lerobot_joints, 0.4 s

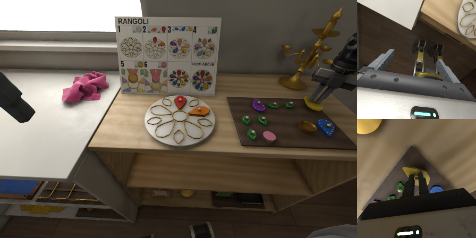R joints 81 66 -76 45 -97 92 -155, 451 -607 48, 0 0 -100, -72 -69 0, 12. L joints 128 60 -85 124 -52 109 -108, 282 219 264, 0 0 -100, 0 -100 0, 110. Torso joints 330. Base. Head -10 46. Camera 119 -14 384, 68 -12 -72, -17 -98 0
{"right_j1.pos": 81.4, "right_j2.pos": 65.7, "right_j3.pos": -75.5, "right_j4.pos": 45.4, "right_j5.pos": -97.2, "right_j6.pos": 92.3, "right_j7.pos": -154.7, "right_grip.pos": 11, "left_j1.pos": 127.6, "left_j2.pos": 59.6, "left_j3.pos": -84.9, "left_j4.pos": 123.6, "left_j5.pos": -51.8, "left_j6.pos": 108.9, "left_j7.pos": -108.4, "left_grip.pos": 100, "t1.pos": 330.2, "forward.pos": 0.0, "left.pos": 0.0, "turn_left.pos": 0.0, "pan.pos": -10.0, "tilt.pos": 46.0}

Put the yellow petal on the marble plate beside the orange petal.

{"right_j1.pos": 83.3, "right_j2.pos": 65.3, "right_j3.pos": -75.3, "right_j4.pos": 44.5, "right_j5.pos": -98.1, "right_j6.pos": 94.1, "right_j7.pos": -155.3, "right_grip.pos": 0, "left_j1.pos": 127.6, "left_j2.pos": 59.6, "left_j3.pos": -84.9, "left_j4.pos": 123.6, "left_j5.pos": -51.8, "left_j6.pos": 108.9, "left_j7.pos": -108.4, "left_grip.pos": 100, "t1.pos": 330.2, "forward.pos": -0.2, "left.pos": 0.0, "turn_left.pos": 0.0, "pan.pos": -9.8, "tilt.pos": 46.0}
